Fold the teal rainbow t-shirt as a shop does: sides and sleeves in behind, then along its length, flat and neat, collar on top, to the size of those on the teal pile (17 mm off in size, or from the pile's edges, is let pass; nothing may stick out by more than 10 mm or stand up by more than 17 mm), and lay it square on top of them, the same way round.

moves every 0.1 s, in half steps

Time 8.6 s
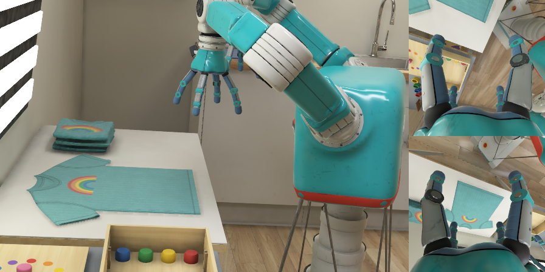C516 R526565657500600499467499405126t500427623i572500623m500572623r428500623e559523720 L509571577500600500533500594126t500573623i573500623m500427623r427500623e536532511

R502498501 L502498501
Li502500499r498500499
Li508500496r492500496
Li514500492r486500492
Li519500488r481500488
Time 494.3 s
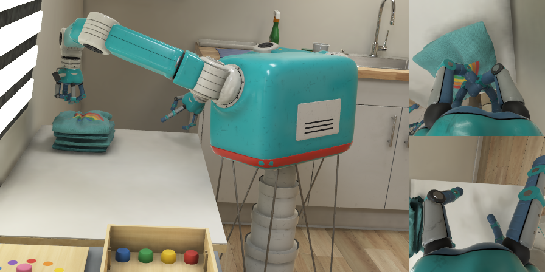C516 R489630766448575541559567454066t500460623i596500608m500539623r403500608e565572796 L402612716497600498413497451000t500493581i507500593m500492596r494500593e435545652

Lt500510531i494500426
Lt500509531
Lr498500426
Lt500507528i490500427m500510423r503500426
Lt500514534i478500438m500522433r516500435
Lt500537544i467500474m500535468r531500468
Lt500563544i485500515m500519509r519500509
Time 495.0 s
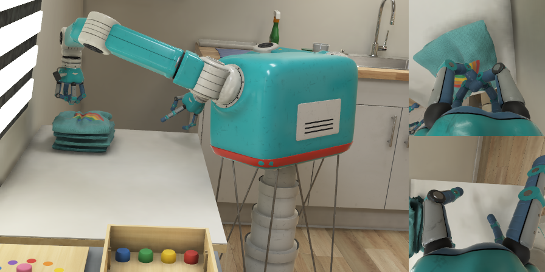C516 R489630766448575541559567454066t500460623i596500608m500539623r403500608e565572796 L402612716497600498413497451000t500496594i505500604m500492606r494500603e435545652

Lt500571535i532500531m500474527r477500531
Li568500515m500436514r432500515
Lt500544501i564500505m500439506r436500507
Lt500518497i542500495m500456496r453500495
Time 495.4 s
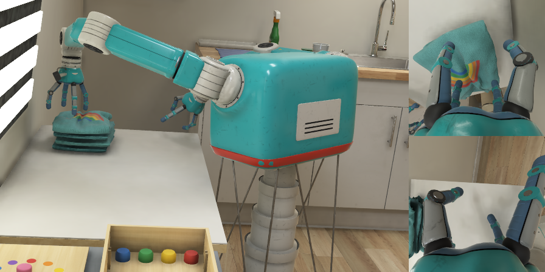C516 R489630766448575541559567454066t500460623i596500608m500539623r403500608e565572796 L402612716497600498413497451113t500566623i564500628m500439627r438500628e435545652

Lr481500494
Li505500497
Lt500501500r497500499
Lt500500501i501500499r499500500
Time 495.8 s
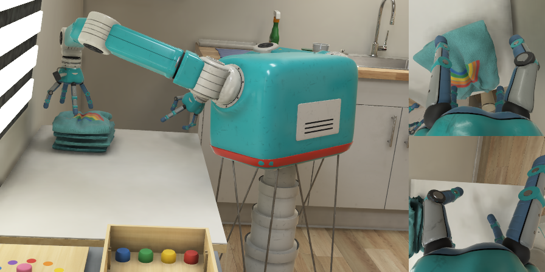C516 R489630766448575541559567454066t500460623i596500608m500539623r403500608e565572796 L402612716497600498413497451126t500573622i570500626m500427624r426500623e435545652

Lt500500501
L502498501t500498501i502500498m500502500r503500501
L505498504i502500497r503500500
L508498507t500496500i500500497m500504499r505500499
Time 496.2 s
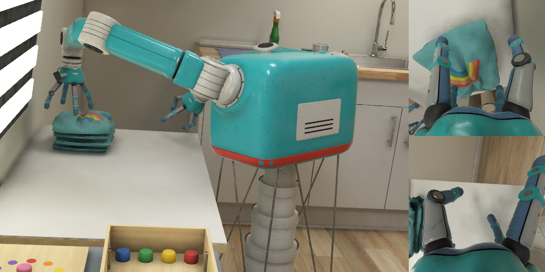C516 R489630766448575541559567454066t500460623i596500608m500539623r403500608e565572796 L402612716497600498413497451126t500571623i569500626m500429624r429500625e435545653

L509496511t500493502i493500500m500509503r509500502
L511496512t500497500i501500498m500502500r500500499
L512498514t500497499i499500498m500502499r502500498
L514498515t500498499i500500498r500500498
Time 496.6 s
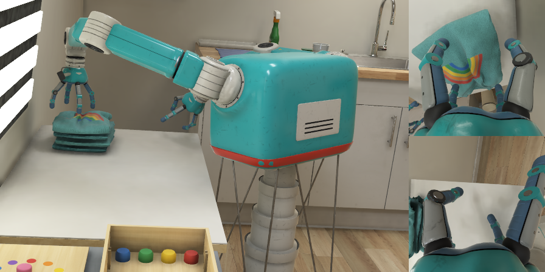C516 R489630766448574541559567454066t500460623i596500608m500539623r403500608e565572796 L404612719497600498413497451118t500566623i566500624m500434624r433500624e435545655

L514498515t500497500i498500499m500502499r502500499
L514498517t500496501i496500500m500504500r504500500
L514498517t500496500i495500500m500505500r505500500
L512498514i495500500m500505500r504500500
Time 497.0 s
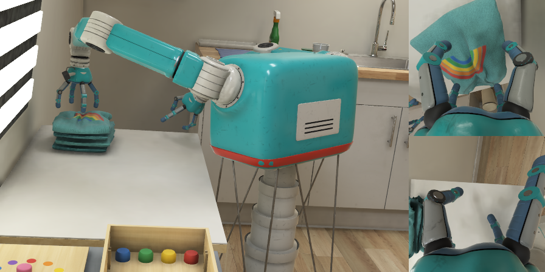C516 R489630766448575541559567454066t500460623i596500608m500539623r403500608e565572796 L407613723497600498413497451108t500561623i561500623m500439623r438500623e435545657

L513496512t500498500i496500500m500504500r504500500
L511496512t500498500i495500500m500504500r505500500
L509498511t500498500i495500500m500505500
L508498509t500497500r504500500
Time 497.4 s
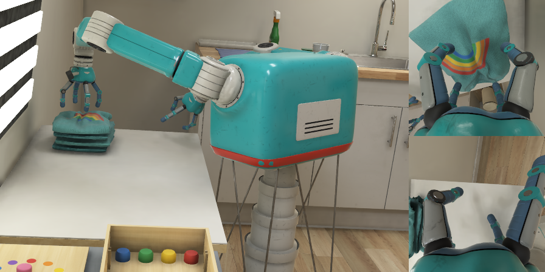C516 R489630766448575541559567454066t500460623i596500608m500539623r403500608e565572796 L409613726497600498413497451101t500558623i556500623m500444623r443500623e436545660

L505498504t500497500r503500500
Lt500497500
Lt500496500i492500500m500508500r507500500
Lt500490501i483500500m500517500r517500500
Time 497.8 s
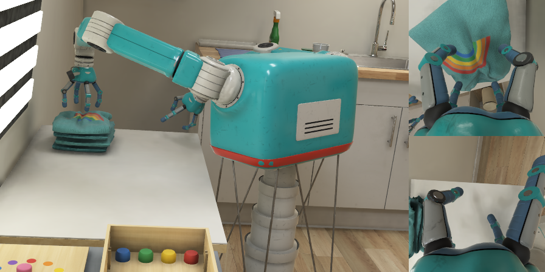C516 R489630766448575541559567454066t500460623i596500608m500539623r403500608e565572796 L410613726497600498413497451091t500554623i551500623m500449623r449500623e436545660

Lt500497500i498500500m500502500r502500500
L504496501t500496500i496500500m500504500r505500500
L507496504t500501500i504500500m500496500r497500500
L509498505t500502500i501500500m500499500r499500500
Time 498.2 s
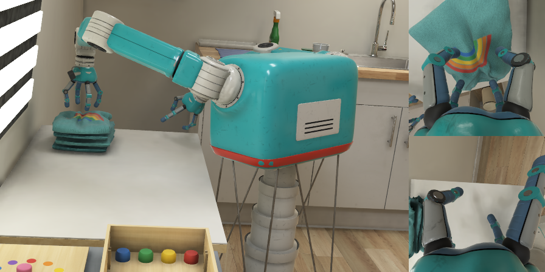C516 R489630766448575541559567454066t500460623i596500608m500539623r403500608e565572796 L411613727497600498413497451083t500550624i546500623m500453623r454500623e436545661

L509498505t500497499i491500499m500509499r508500499
L507498504503500499500t500497500i498500500m500502500r501500500
L507498504t500493499i492500499m500508499r508500499
L509498505t500483497i479500495m500521495r522500495
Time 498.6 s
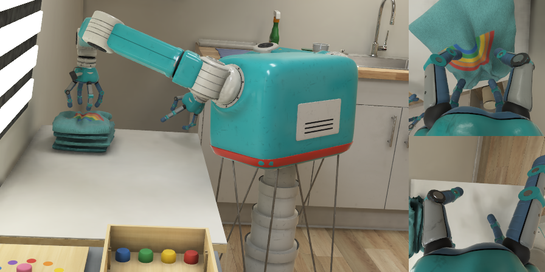C516 R489630766448575541559567454066t500460623i596500608m500539623r403500608e565572796 L412613728498600499413498451071t500544623i540500623m500460623r460500623e436545661

L508498507t500495500i497500500m500503500r503500500
L508498507501500498500t500498500i499500500m500501500r501500500
L509498505t500500501i506500502m500494502r494500502
L507500504r498500501
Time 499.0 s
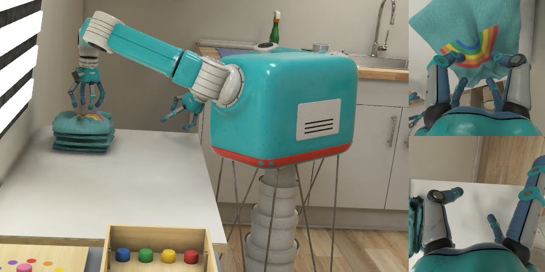C516 R489630766448575541559567454066t500460623i596500608m500539623r403500608e565572796 L414613730499600499413499451060t500538623i535500623m500464623r464500623e436546662

L507500504t500497501i498500501m500502501r502500501
L509500505t500500501i499500500m500501500r501500500
L509498505503500499500t500493499i489500498m500511498r511500498
L509498505t500496500i497500500m500503500r503500500
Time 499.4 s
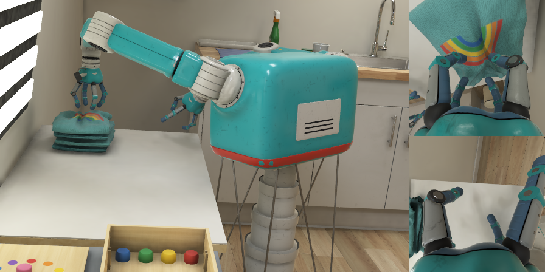C516 R489630766448575541559567454066t500460623i596500608m500539623r403500608e565572796 L415614731499600500413500451051t500533623i531500622m500469622r469500622e436546663

L507500504t500495500i496500501m500504501r504500501
L509500505t500496500i498500501m500502501r502500501
L509500505t500495498i493500498m500507498r507500498
L509500505t500485494i478500491m500522491r522500491
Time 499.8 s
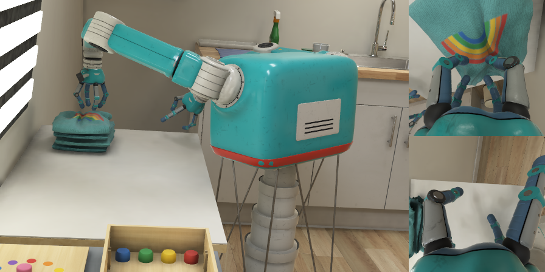C516 R489630766448575541559567454066t500460623i596500608m500539623r403500608e565572796 L417614732500600500413500451043t500529623i528500623m500472623r472500623e437546664

L507502504t500496500i496500500m500504500r504500500
L507502504t500500502i501500502m500499502r499500502
L509502505t500502503i503500504m500497504r497500504
L509502505t500498502
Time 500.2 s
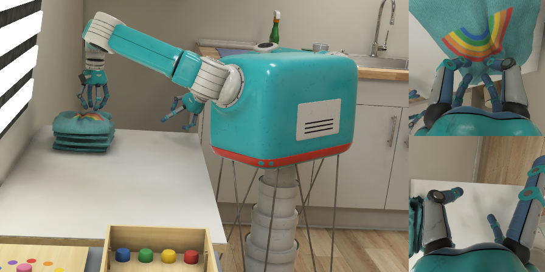C516 R489630766448575541559567454066t500460623i596500608m500539623r403500608e565572796 L418615734500600500413500451032t500524623i521500622m500479622r478500622e437546665

L507502504t500496501
L505500504t500495498i492500497m500508497r508500497
Lt500490496i486500494m500515494r515500494
Lt500499500i501500500m500499500r499500500
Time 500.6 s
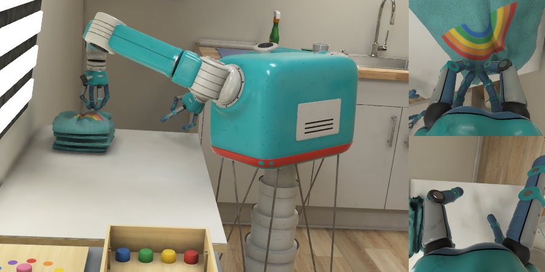C516 R489630766448575541559567454066t500460623i596500608m500539623r403500608e565572796 L419616735500600500413500451017t500517621i514500621m500486621r486500621e437547666

L501498498t500503502i506500503
Lm500492503r492500503
hold
Lm500498501r498500501
L501500498i501500500
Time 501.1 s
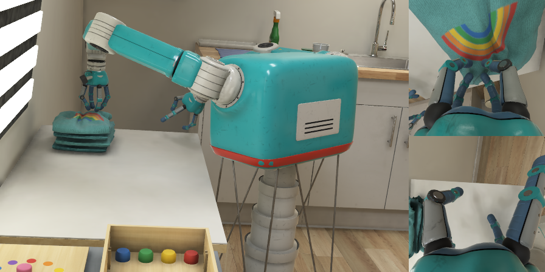C516 R489630766448575541559567454066t500460623i596500608m500539623r403500608e565572796 L419616735500600500413500451026t500520623i519500623m500481623r481500623e437547666

hold
L501502498
L503510499
L503524499
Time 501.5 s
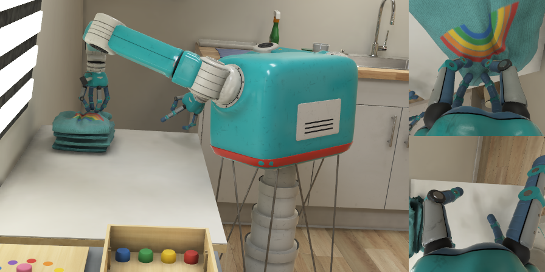C516 R489630766448574541559567454066t500460623i596500608m500539623r403500608e565572796 L419618735500600500413500451026t500520623i520500623m500480623r480500623e437547666

L500530500
L500528500
L503522499
L503518497
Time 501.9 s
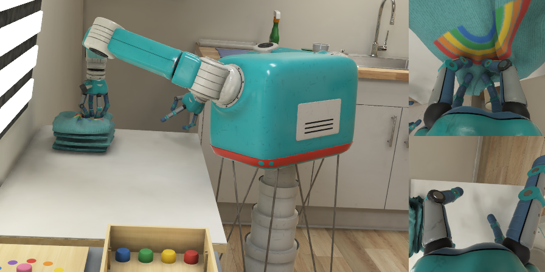C516 R489630766448574541559567454066t500460623i596500608m500539623r403500608e565572796 L419624735500600500413500451026t500520623i519500623m500480623r480500623e436550667

L501516498
L499514497
Li502500501
L499510496m500499501
Li503500501r498500501
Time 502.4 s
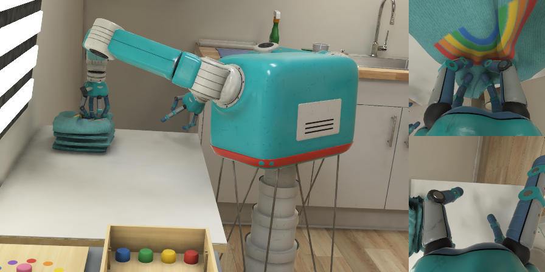C516 R489630766448574541559567454066t500460623i596500608m500539623r403500608e565572796 L419625735499600501413500451025t500520623i518500622m500481623r481500623e436551667

Lm500498501
Li503500502
Li503500502
Li504500502
R498498499 Lm500498501r497500502
hold
R498498499
Li505500502
Lm500497501
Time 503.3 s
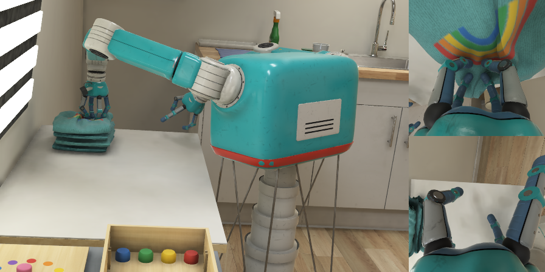C516 R489630766448574541559567454066t500460623i596500608m500539623r403500608e565572796 L419625735499600501413500451026t500520623i519500623m500481623r481500623e436551667

L499506496
L499490496r496500501
L499472496i505500502
L501462498m500498501r497500501
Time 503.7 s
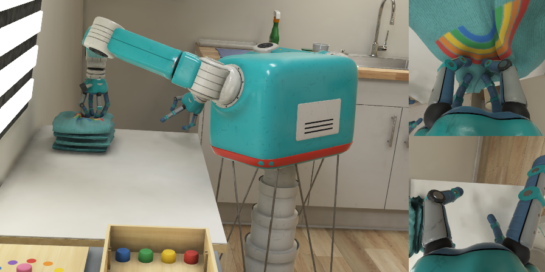C516 R489630766448575541559567454066t500460623i596500608m500539623r403500608e565572796 L419622735500600500413500451028t500520623i522500624m500479624r478500624e436550666

L503460499m500500501r499500500
L504466493i498500500m500501500r502500500
L505476483i497500499m500502499r502500499
L509484471e500480475
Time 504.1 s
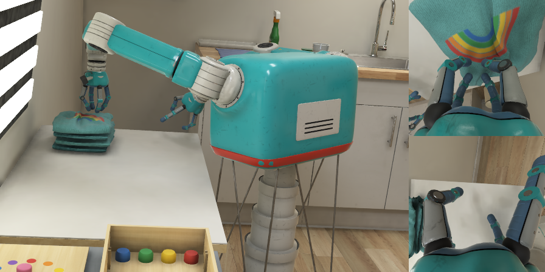C516 R489630766448575541559567454066t500460623i596500608m500539623r403500608e565572796 L420616732499600500413500451027t500520623i522500624m500479623r479500624e436547664

L513492464i498500499
L514502462
L511514466
L508526482
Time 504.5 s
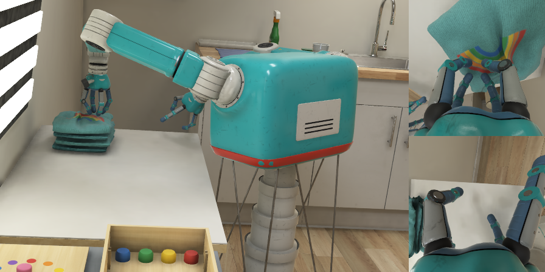C516 R489630766448574541559567454066t500460623i596500608m500539623r403500608e565572796 L422617726499600500413500451027t500520623i520500623m500480623r480500623e436544657

L504532493
L503528499
L501524498
L501518498
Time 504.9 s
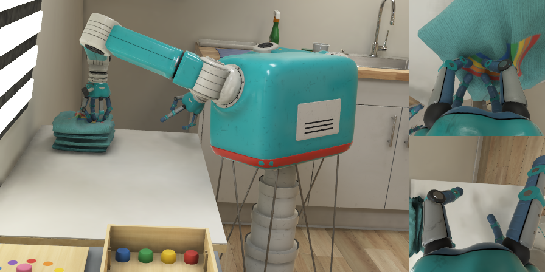C516 R489630766448574541559567454066t500460623i596500608m500539623r403500608e565572796 L422624725499600500413500451026t500520623i520500623m500480623r480500623e435547657

L501514498
L501512498
L501510498
hold
Lm500499501
Lr499500501
hold
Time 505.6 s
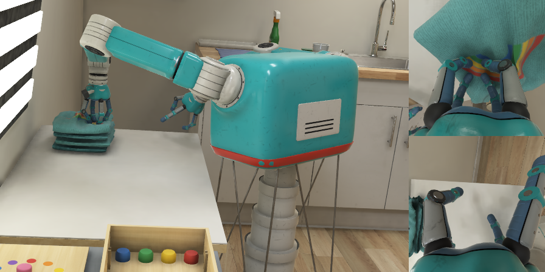C516 R489630766448574541559567454066t500460623i596500608m500539623r403500608e565572796 L423626725499600501413500451026t500520623i519500623m500481623r481500623e435548657

Li501500501
hold
L501498496r499500502
L501486496i502500501m500498501
L501476498t500500499r499500501
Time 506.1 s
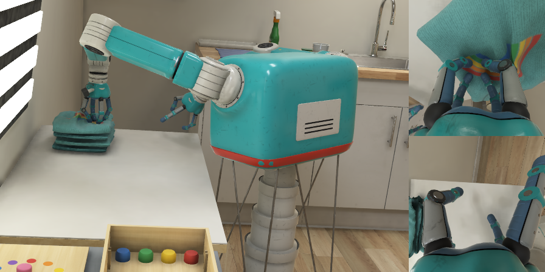C516 R489630766448575541559567454066t500460623i596500608m500539623r403500608e565572796 L422624725499600500413500451027t500520623i520500623m500480623r480500624e435547657

L501470498
L496468501t500499500i500500499m500499500
L491468503t500500501i499500499m500501499r500500499
L481470509
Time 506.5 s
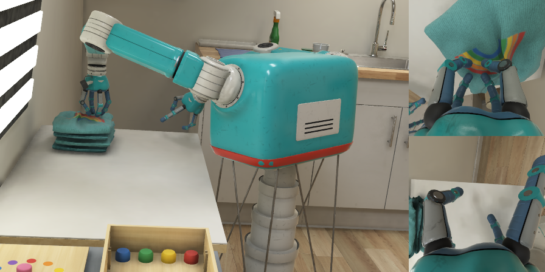C516 R489630766448574541559567454066t500460623i596500608m500539623r403500608e565572796 L421618725500600500413500451026t500520623i520500623m500480623r480500624e435545656

L471474512m500501500
L464480514
L462484513
L465488512
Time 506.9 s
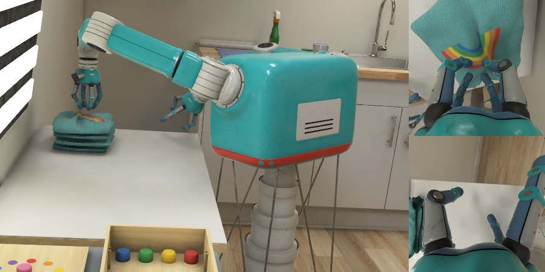C516 R489630766448574541559567454066t500460623i596500608m500539623r403500608e565572796 L414614728500600500413500451026t500520624i520500623m500480623r480500623e436546660

L472492510
L483494507500500500500
hold
hold
L501498498
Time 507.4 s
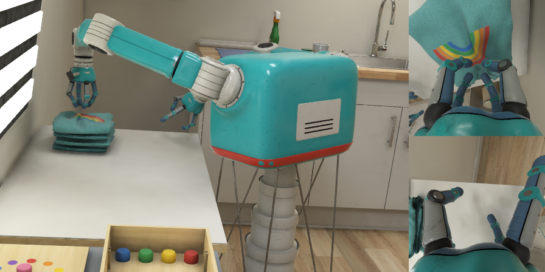C516 R489630766448575541559567454066t500460623i596500608m500539623r403500608e565572796 L410613730500600500413500451026t500520624i520500623m500480623r480500623e436547663

hold
hold
L485502502
L470506503
L463510505
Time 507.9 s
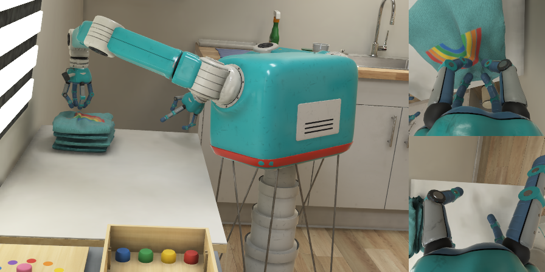C516 R489630766448575541559567454066t500460623i596500608m500539623r403500608e565572796 L405615731500600500413500451026t500520624i520500623m500480623r480500623e436549665

L463508505
L463508505
L465510504
L480518502
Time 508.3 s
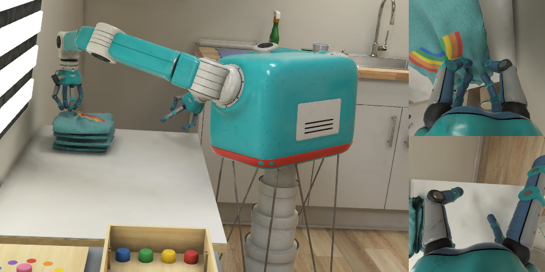C516 R489630766448575541559567454066t500460623i596500608m500539623r403500608e565572796 L397618732500600500413500451026t500520624i520500623m500480623r480500623e437554671

L494524500
L501522498
L503520499
L501516498
